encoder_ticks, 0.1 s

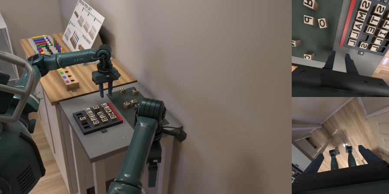R joints 101 18 -72 80 -83 113 -115, 478 -64 169, 0 0 -100, 0 -100 0, 110. L joints 72 88 -60 97 -88 103 121, 369 510 56, 0 -2 -100, -92 -38 1, 31. Torso joints 300. Base. Camera 359 -667 837, 14 82 -56, 99 -14 3
3192,2252,1234,2960,1101,3332,742,110,2872,3053,1368,3152,1050,3217,3428,31,300,0,0,2048

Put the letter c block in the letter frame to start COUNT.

3192,2252,1234,2959,1101,3332,742,110,2883,2980,1380,3017,984,3236,3361,31,300,0,0,2048
